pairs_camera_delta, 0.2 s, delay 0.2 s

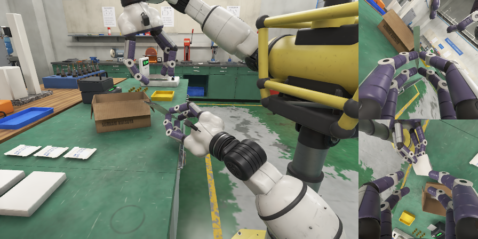R -95 -175 733, 22 87 43, -91 35 -24, 75, tips 29 -56 235, 29 45 235, -29 44 235, -29 -43 235. L -14 -8 765, -57 -35 74, 56 -83 4, 0, tips 30 13 234, 29 -11 233, -29 -13 234, -29 11 234. Camera 376, 1 -93 -36

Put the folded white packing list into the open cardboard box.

R: position x=+0 y=+0 z=+0 rotation rx=-0.1 ry=+0.0 rz=+0.0 grip=-27 thumb thumb_x=+0 thumb_y=+17 thumb_z=+0 index index_x=+0 index_y=-12 index_z=-1 middle middle_x=+0 middle_y=-10 middle_z=-1 ring ring_x=+0 ring_y=+9 ring_z=+0 | L: position x=-14 y=-9 z=-3 rotation rx=-7.6 ry=+0.4 rz=+13.3 thumb thumb_x=+0 thumb_y=-8 thumb_z=-3 index index_x=+0 index_y=+10 index_z=-4 middle middle_x=+0 middle_y=+12 middle_z=-5 ring ring_x=+0 ring_y=-11 ring_z=-5
